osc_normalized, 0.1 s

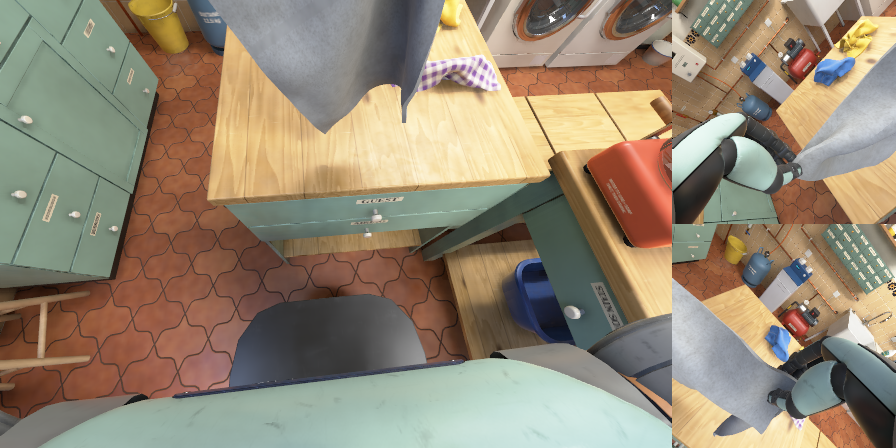R 464 -98 1229, -8 0 -100, 100 1 -8, 2, tips 12 34 103, 19 48 105, 4 49 105. L 461 109 1230, -9 0 -100, -100 0 9, 0, tips 15 -35 103, 17 -48 105, 3 -47 105. Base. Head -6 54. Camera 193 -7 1220, 34 -6 -94, -10 -100 3

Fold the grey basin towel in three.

[0.008, -0.002, -0.003, 0.000, 0.000, 0.000, 1.00, 0.000, 0.000, 0.000, 0.000, 0.000, 0.000, 0.000, 0.000, 0.000, 0.008, -0.002, -0.003, 0.000, 0.000, 0.000, 1.00, 0.000, 0.000, 0.000, 0.000, 0.000, 0.000, 0.000, 0.000, 0.000, -0.119, 0.001, 0.000, 0.000, 0.000]
